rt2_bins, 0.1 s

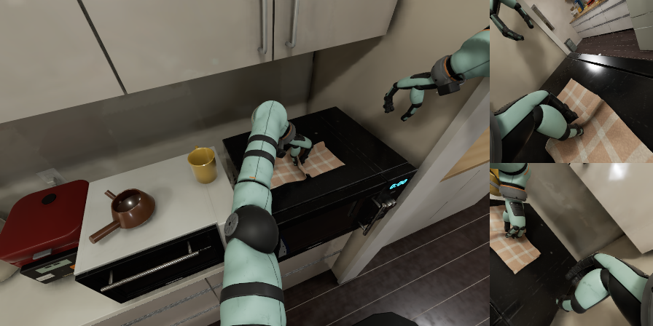R 470 -324 172, 0 0 -100, 100 9 0, 30, tips 13 18 104, 18 60 105, 3 60 105. L 545 -109 15, 0 0 -100, 8 100 0, 0, tips 12 -30 105, 18 -42 106, 4 -43 106. Camera 149 180 507, 67 -20 -71, -35 -93 -7

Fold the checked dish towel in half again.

0 128 128 128 128 128 128 160 128 128 128 128 128 128 128 128 128 127 134 136 128 128 128 255 128 128 128 128 128 128 128 128 128
